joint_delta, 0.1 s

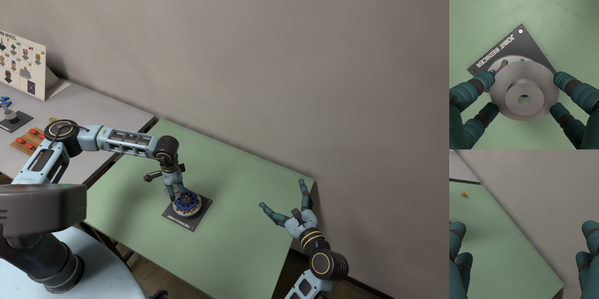R joints 11 27 25 115 87 -78 24, 518 -277 314, 66 72 -20, 72 -55 42, 112, tips 19 -66 131, 19 66 131, -19 66 131, -19 -66 131. L joints 89 35 -95 102 -92 85 122, 457 101 141, 0 0 -100, 58 82 0, 56, tips 19 36 131, 19 -36 131, -19 -35 131, -19 36 131. Torso joints 729. Base. Camera 54 -321 997, 59 32 -75, 50 -86 3

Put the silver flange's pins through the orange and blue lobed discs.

R500500500500501500500500t500500500i500500500m500500500r500500500 L487427500424491488517485t500490499i500519497m500518497r500481497 B500500500
